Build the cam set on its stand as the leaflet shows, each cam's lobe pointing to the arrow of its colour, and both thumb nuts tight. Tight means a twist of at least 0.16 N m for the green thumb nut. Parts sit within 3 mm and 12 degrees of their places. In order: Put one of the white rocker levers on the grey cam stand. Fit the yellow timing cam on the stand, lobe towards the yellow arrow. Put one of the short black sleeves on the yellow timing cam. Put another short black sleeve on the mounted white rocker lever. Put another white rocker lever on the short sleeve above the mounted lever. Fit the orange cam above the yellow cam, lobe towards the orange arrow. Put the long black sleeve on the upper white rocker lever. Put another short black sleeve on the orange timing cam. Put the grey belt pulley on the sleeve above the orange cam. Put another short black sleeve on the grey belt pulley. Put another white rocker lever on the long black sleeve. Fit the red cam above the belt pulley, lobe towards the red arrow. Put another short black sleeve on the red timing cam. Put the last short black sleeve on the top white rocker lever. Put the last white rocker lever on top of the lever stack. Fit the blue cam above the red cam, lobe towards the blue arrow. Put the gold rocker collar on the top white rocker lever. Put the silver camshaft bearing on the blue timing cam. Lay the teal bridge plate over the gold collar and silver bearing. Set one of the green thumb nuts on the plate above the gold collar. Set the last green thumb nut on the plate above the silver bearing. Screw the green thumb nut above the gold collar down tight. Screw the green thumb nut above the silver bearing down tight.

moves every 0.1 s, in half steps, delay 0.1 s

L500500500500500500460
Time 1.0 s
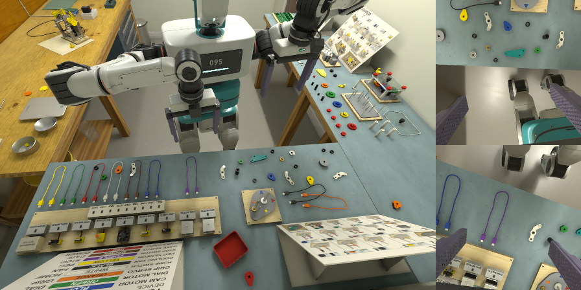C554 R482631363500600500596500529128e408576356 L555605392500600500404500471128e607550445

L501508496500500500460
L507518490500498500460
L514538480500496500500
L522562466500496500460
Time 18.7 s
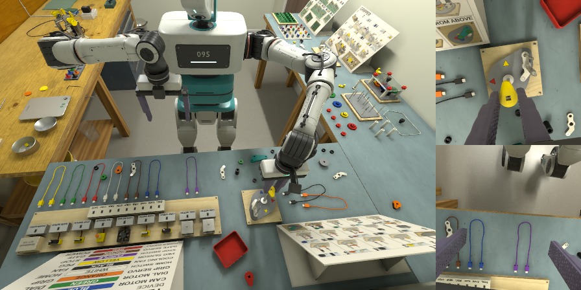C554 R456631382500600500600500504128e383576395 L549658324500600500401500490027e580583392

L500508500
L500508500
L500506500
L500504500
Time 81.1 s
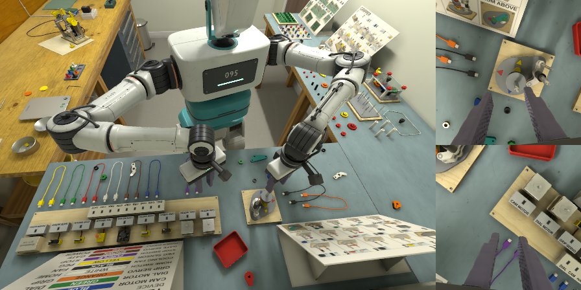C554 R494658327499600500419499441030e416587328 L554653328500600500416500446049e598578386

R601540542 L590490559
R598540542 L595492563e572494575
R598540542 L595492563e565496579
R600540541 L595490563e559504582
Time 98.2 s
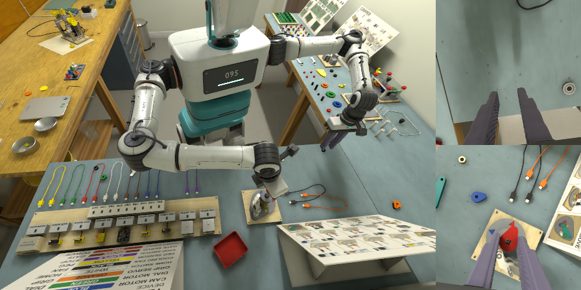C554 R549657324529595512540500408028e454595322 L626673384500600499401500489029e634594458

L529560519
L510542507
L501524501
hold
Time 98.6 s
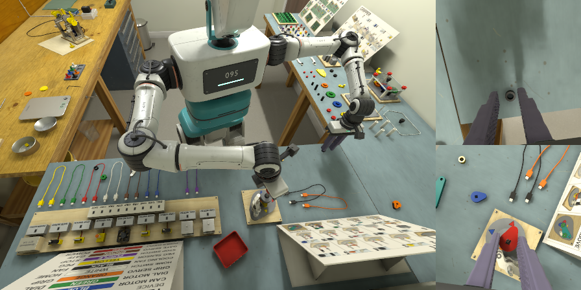C554 R549657324529595512540500408028e454594322 L633686390500600500401500489029e633597462

hold
hold
R500502500
R501504501
R503506503
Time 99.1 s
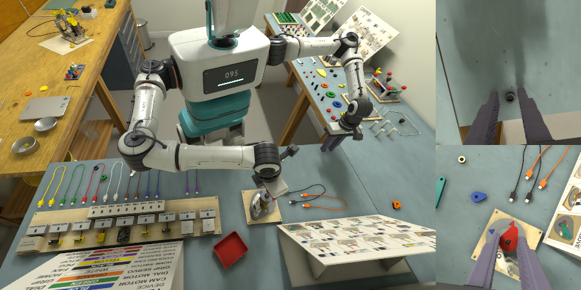C554 R549657324529595512540500408028e454595322 L633687390500600500401500489029e633597461

R500508503
R499508501
R500508500
hold
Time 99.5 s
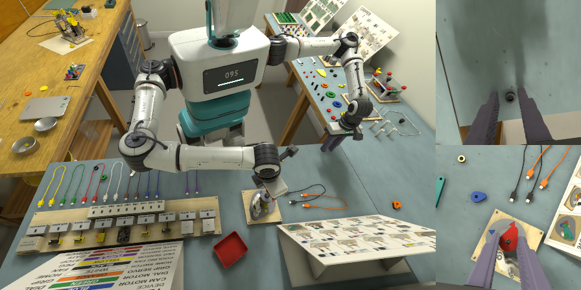C554 R549658325529595512540499408028e454595322 L633687390500600500401500489029e633597461

R500502500
hold
hold
R500510500 L497508506
R500520500 L495514511
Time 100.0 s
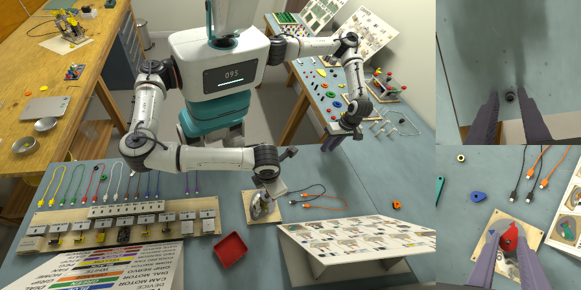C554 R549659325529595512540500408028e454596322 L633687390500600500401500489029e633597461

R500536500 L497518509
R500544500 L499520504
R500540500
R500526500 L500504500
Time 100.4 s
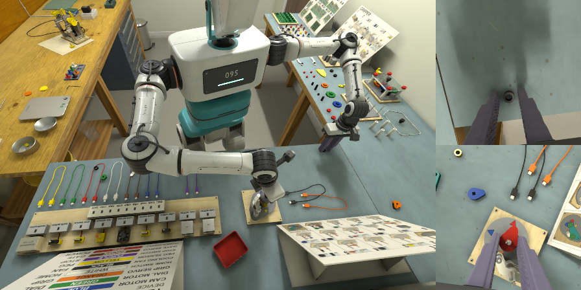C554 R549666325529595512540500408028e454599322 L632691391500600500401500489029e633598462

R500512500
hold
L500500500500500500470
hold
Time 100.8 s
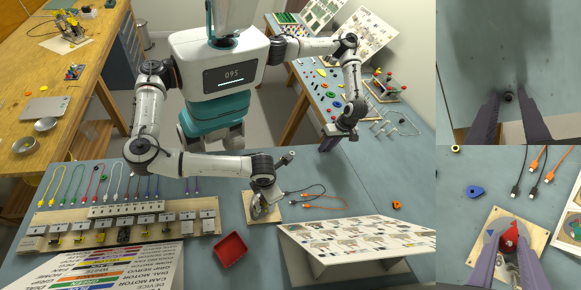C554 R549669325529595512540499408028e455601322 L632691391500600500401500489029e633598462

hold
hold
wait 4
R499504499500502500510
R499504499500502500507
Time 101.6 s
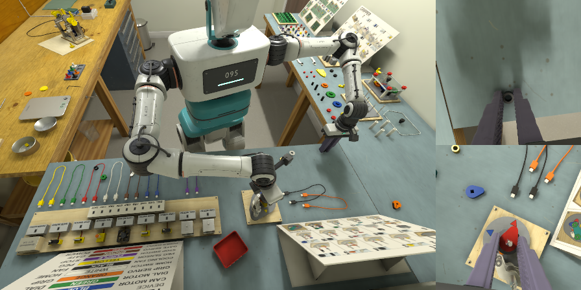C554 R549669325529595512540499408028e455601322 L632691391500600500401500489017e633598462

hold
hold
R500502500
hold
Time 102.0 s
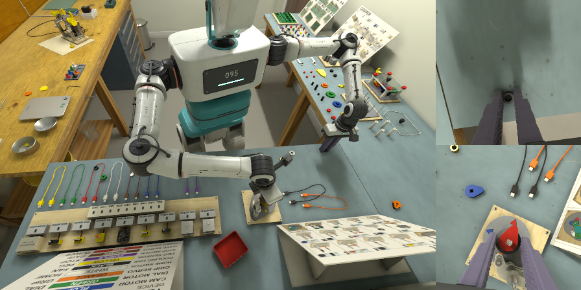C554 R549670325529595512539500408035e454601322 L632691391500600500401500489017e633598462

R500492500 L500492500
R500480500 L500482500
R499460501 L494466494
R499440501 L484452488
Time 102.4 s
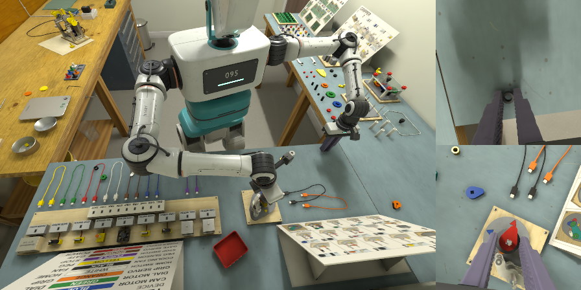C554 R549667325529595512539500408035e454600322 L632688391500600500401500489017e633598463

R496432499 L464452474e502482477
R489442497500504503500 L441460454e505474446
R469460495499514504500e475472500 L424468441
R442480491499524504500e449472501 L415470435
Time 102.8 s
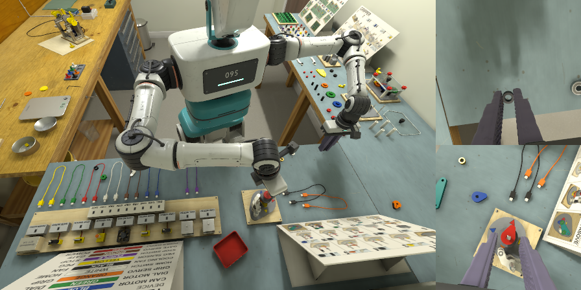C554 R547654324528595511536499407035e453594322 L622678383501600500401501489017e634594457

R418488487499532507500e431478503 L411470431
R398492485500540511500e421484507 L411470431
R388490484499546513500e415484513 L411470431
R384492485500548514500e415486519 L412472432
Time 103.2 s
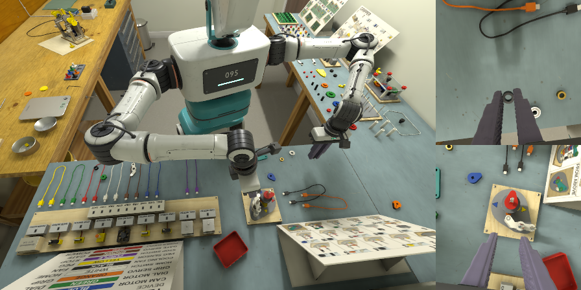C554 R527651321524597502510500400035e438588322 L603672368501600500401501489017e633587437

R384492485502546513500e418486524 L412470432
R384490485503546514500 L412470432
R382490487503548514500 L411470431
R382492487504548513500 L411470431
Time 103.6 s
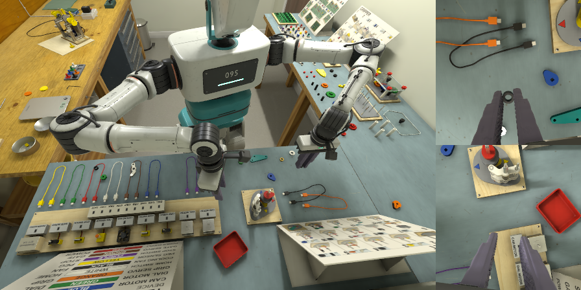C554 R501648318515599495474499404035e419586327 L583665352501600501401501489017e625582415

R382490487507546513500 L412470432
R384490488507546513500 L412470432
R395490491507542513500 L415470432
R411492492507536510500 L418472435e425492436
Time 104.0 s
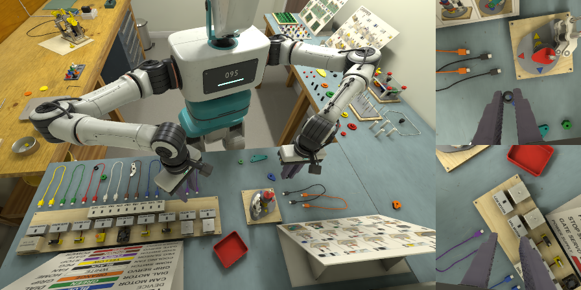C554 R476646315505600496441500419035e402587336 L564658337500600501401501489017e612580396

R433494494506528506500 L430480446e431490450
R456498497504518504500 L447492457
R477498498501508504500 L467506474
L487518488
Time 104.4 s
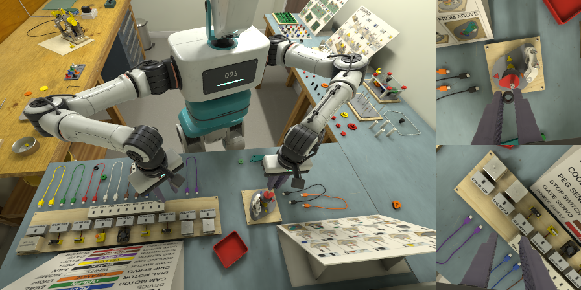C554 R463645314501600499427500431035e394589343 L550655326501600501401501489017e597579384

L497518497
L500510500
hold
hold
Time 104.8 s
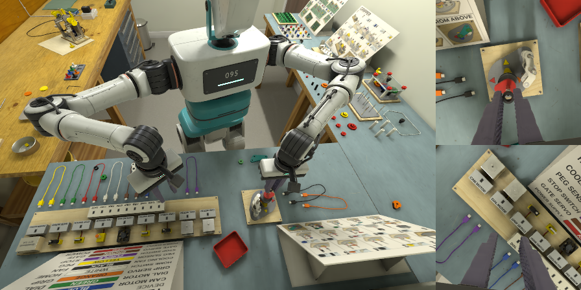C554 R463645313500600499427499431035e394589343 L549658325500600500401500489017e595581383

R500500500 L500506497
L501512496
L500520497
L500524500
L500532500
